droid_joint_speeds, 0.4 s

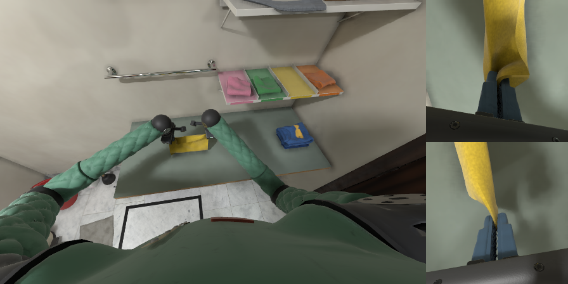R joints 16 15 -33 119 11 -106 128, 658 -66 942, 35 1 -94, 94 0 35, 4. L joints 35 41 -58 118 36 -90 135, 667 152 922, 31 -1 -95, -92 26 -30, 3. Torso joints 854. Base. Head -9 54. Camera 134 -9 1602, 57 -9 -82, -15 -99 0

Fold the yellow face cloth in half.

[-0.21, 0.06, -0.06, 0.06, -0.10, 0.15, 0.05, 0.98, -0.13, 0.05, -0.09, 0.07, -0.14, 0.09, 0.09, 0.99, -0.002, 0.000, 0.000, 0.000, 0.00, 0.00]
